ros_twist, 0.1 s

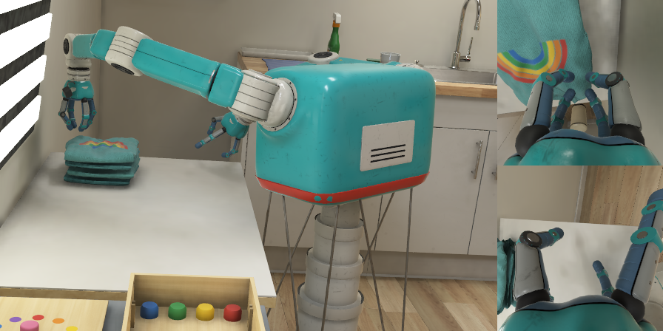R 485 19 812, 66 12 -74, -73 -15 -67, 66, tips 0 -40 123, 96 0 108, 0 39 123, -97 0 108. L 616 406 869, 0 1 -100, 3 100 1, 27, tips 0 20 123, 20 0 123, 0 -20 123, -20 0 124. Base. Camera -1110 1321 1343, 72 -64 -28, -65 -76 8

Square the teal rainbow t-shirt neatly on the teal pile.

right_twist: {linear: {x: 0.000, y: 0.000, z: 0.000}, angular: {x: 0.00, y: 0.00, z: 0.00}}
right_gripper: {position: 0.066}
right_thumb: {thumb_x: 0.000, thumb_y: 0.000, thumb_z: 0.000}
right_index: {index_x: 0.000, index_y: 0.000, index_z: 0.000}
right_middle: {middle_x: 0.000, middle_y: 0.000, middle_z: 0.000}
right_ring: {ring_x: 0.000, ring_y: 0.000, ring_z: 0.000}
left_twist: {linear: {x: 0.000, y: 0.000, z: 0.000}, angular: {x: 0.00, y: 0.00, z: 0.00}}
left_gripper: {position: 0.027}
left_thumb: {thumb_x: 0.000, thumb_y: 0.000, thumb_z: 0.000}
left_index: {index_x: 0.000, index_y: 0.000, index_z: 0.000}
left_middle: {middle_x: 0.000, middle_y: 0.000, middle_z: 0.000}
left_ring: {ring_x: 0.000, ring_y: 0.000, ring_z: 0.000}
cmd_vel: {linear: {x: 0.000, y: 0.000}, angular: {z: 0.00}}
